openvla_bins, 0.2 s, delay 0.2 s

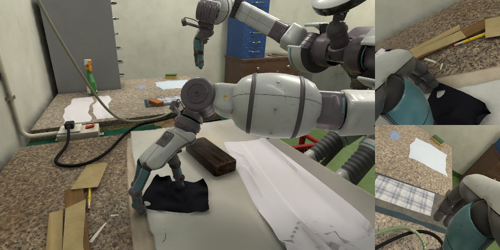R 59 -297 1183, 2 93 37, -7 -37 93, 52, tips 22 21 153, 30 94 154, 6 94 154. L -67 167 608, 2 94 35, 74 -24 62, 103, tips 21 4 154, 29 -118 156, 6 -121 154. Camera 402, -2 -93 -37

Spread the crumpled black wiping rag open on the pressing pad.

128 128 128 128 128 128 113 128 128 128 128 128 128 128 128 128 127 129 127 128 128 128 220 129 129 128 128 127 127 128 128 128
